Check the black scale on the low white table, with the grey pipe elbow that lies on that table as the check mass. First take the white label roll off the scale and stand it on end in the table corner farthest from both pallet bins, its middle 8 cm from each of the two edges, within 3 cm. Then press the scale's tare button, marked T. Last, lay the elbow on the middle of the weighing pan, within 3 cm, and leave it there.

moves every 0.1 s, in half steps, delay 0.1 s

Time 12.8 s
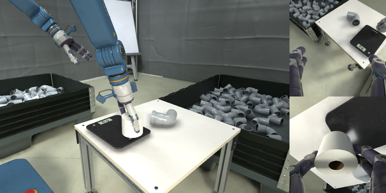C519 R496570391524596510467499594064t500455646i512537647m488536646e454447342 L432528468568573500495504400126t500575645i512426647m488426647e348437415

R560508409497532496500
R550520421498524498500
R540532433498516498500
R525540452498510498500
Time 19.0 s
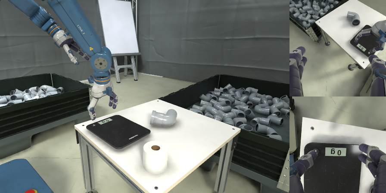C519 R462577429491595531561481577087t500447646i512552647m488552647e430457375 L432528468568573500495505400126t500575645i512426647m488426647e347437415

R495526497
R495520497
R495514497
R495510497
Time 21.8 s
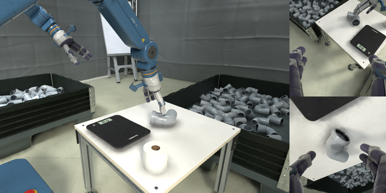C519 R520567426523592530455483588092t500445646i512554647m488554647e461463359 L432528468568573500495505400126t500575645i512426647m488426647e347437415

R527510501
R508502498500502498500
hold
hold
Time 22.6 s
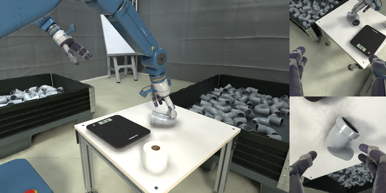C519 R527575429524592530455483588078t500451646i512547647m488547647e466474364 L432528468568573500495505400126t500575645i512426647m488426647e347437415

R511546514t500505500i500488500m500488500
R508534509t500504500i500495500m500495500
R505518503t500505500i500495500m500495500
R500504500t500500499i500499500m500499500
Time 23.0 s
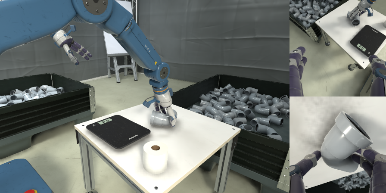C519 R529585432524592530455483588061t500458646i512536647m488536647e467481367 L432528468568573500495505400126t500575645i512426647m488426647e347437415

Rt500504499i500495499m500495499
Rt500510499i500491499m500491499
Rt500514498i500489498m500489498
hold
Rt500516497i500489498m500488498
hold
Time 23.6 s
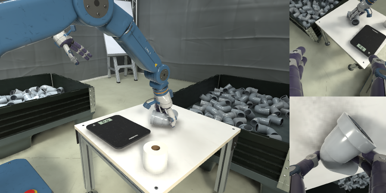C519 R529585433524592530455483588056t500460645i512533646m488534646e467481367 L432528468568573500495505400126t500575645i512426647m488426647e347437415

Rt500515498i500488498m500487498
R499496496
hold
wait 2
R497474496
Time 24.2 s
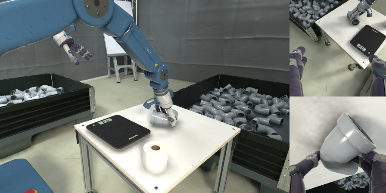C519 R530585433524592530455483588056t500460645i512533646m488534646e468481367 L432528468568573500495505400126t500575645i512426647m488426647e347437415

R497448496
R488434492
R479440488
R484462491
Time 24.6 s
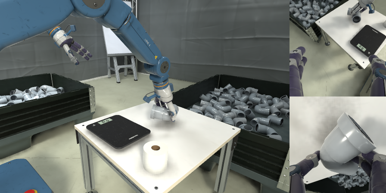C519 R528576432524592530455483588056t500460645i512533646m488533646e465473364 L432528468568573500495505400126t500575645i512426647m488426647e347437415

hold
hold
hold
R479496488500490500500
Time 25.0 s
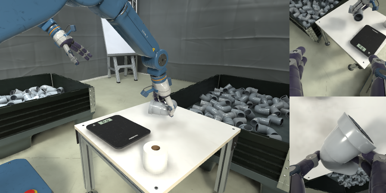C519 R527573431524592530455483588056t500460645i512533646m488533646e464471364 L432528468568573500495505400126t500575645i512426647m488426647e347437415

R461496477500480500500
R447496469500472500500
R436498465500466500500
R432498464500462500500
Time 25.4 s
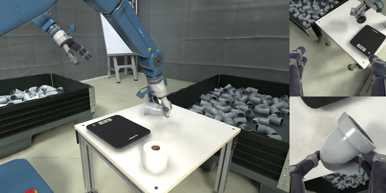C519 R520573428520592533444483581056t500460645i512533646m488533646e463466360 L432528468568573500495505400126t500575645i512426647m488426647e347437415

R430496463500462500500
R432496462500462502500
R429498461500462502500
R434500464500464502500
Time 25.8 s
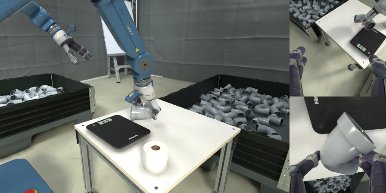C519 R505573420511592537424483562056t500460645i512533646m488533646e461459353 L432528468568573500495505400126t500575645i512426647m488426647e347437415

R436504465498466500500
R443508470498472500500
R450512473500478502500
R461520479500488502500
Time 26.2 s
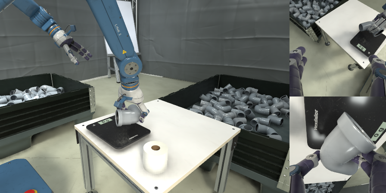C519 R491574413501592539410484541056t500460645i512533646m488533646e460454348 L432528468568573500495505400126t500575645i512426647m488426647e347437415

R468528484
R480530490
R493524495
R497514496
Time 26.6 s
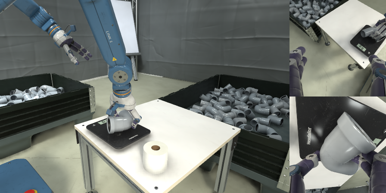C519 R485579410499592539409483538056t500460645i512533646m488533646e460456349 L432528468568573500495505400126t500575645i512426647m488426647e347437415

hold
hold
R498500498
Rt500512499i500492499m500491499
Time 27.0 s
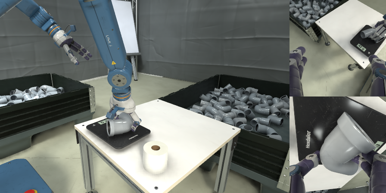C519 R485581410499592539409483538056t500460645i512533646m488533646e461457350 L432528468568573500495505400126t500575645i512426647m488426647e347437415

Rt500504500i500497500m500497500
Rt500499500i500501500m500501500
Rt500497500i500503500m500503500
Rt500495500i500505500m500505500
